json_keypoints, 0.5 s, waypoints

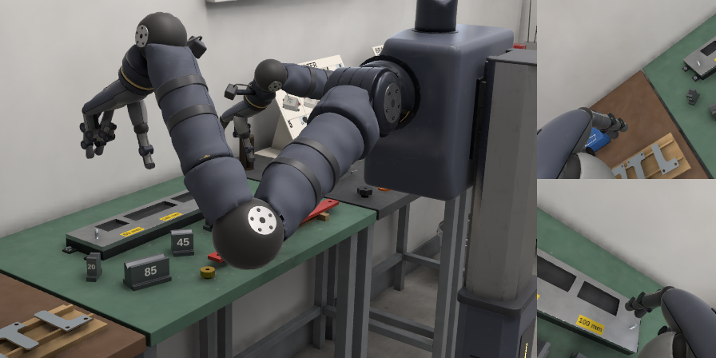R 582 -134 171, 0 0 -100, 98 -22 0, 96, tips 15 -12 123, 24 105 124, 6 106 125, -10 40 66, -21 39 60. L 374 453 336, 0 0 -100, -100 0 0, 96, tips 15 12 123, 24 -105 124, 6 -106 125, -10 -40 66, -21 -39 60. Base. Camera -489 1329 689, 53 -79 -31, -83 -56 1
{"right": {"points": [581.8, -134.1, 291.4, 525.2, -121.5, 171.4, 638.4, -146.7, 171.4], "thumb": [15.1, -12.3, 123.0], "index": [24.0, 105.4, 124.3], "middle": [6.1, 106.3, 125.3], "ring": [-10.1, 39.8, 66.4], "little": [-21.0, 38.6, 60.0]}, "left": {"points": [373.9, 453.4, 455.6, 315.8, 453.4, 335.6, 431.8, 453.3, 335.5], "thumb": [15.0, 12.3, 123.0], "index": [23.9, -105.4, 124.4], "middle": [5.9, -106.2, 125.3], "ring": [-10.1, -40.0, 66.4], "little": [-21.0, -38.6, 60.0]}, "base": [0.0, 0.0, 0.000]}

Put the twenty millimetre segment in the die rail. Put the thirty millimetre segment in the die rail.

{"right": {"points": [581.7, -133.4, 277.1, 541.7, -125.1, 157.0, 622.0, -142.4, 157.2], "thumb": [15.3, 9.7, 124.4], "index": [23.9, 81.0, 125.6], "middle": [6.0, 84.3, 125.3], "ring": [-10.6, 39.9, 67.2], "little": [-21.0, 38.4, 60.2]}, "left": {"points": [423.1, 422.2, 416.8, 382.7, 430.9, 296.9, 462.9, 413.6, 296.8], "thumb": [15.2, -9.7, 124.4], "index": [23.9, -80.9, 125.6], "middle": [5.8, -84.2, 125.3], "ring": [-10.4, -40.0, 67.0], "little": [-20.7, -38.6, 59.8]}, "base": [0.1, 0.0, -0.001]}
